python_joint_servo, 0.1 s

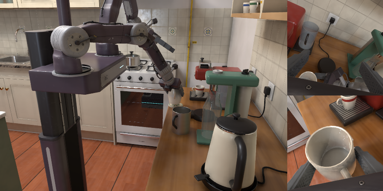R joints -53 81 61 111 15 54, 400 364 93, 21 67 -71, 95 -30 0, 83. L joints 68 16 144 86 59 40, 364 348 355, 84 -21 -50, -9 -96 25, 110. Torso joints 880. Camera 474 -910 535, -19 92 -34, 98 20 0
right.servo_j([-0.922, 1.419, 1.061, 1.941, 0.256, 0.945])
right.gripper.move(0.083)
left.servo_j([1.192, 0.278, 2.517, 1.502, 1.032, 0.698])
left.gripper.move(0.110)
torso.move(0.880)

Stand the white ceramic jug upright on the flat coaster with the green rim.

right.servo_j([-0.938, 1.511, 0.871, 1.601, 0.225, 1.311])
right.gripper.move(0.073)
left.servo_j([1.192, 0.279, 2.518, 1.501, 1.034, 0.697])
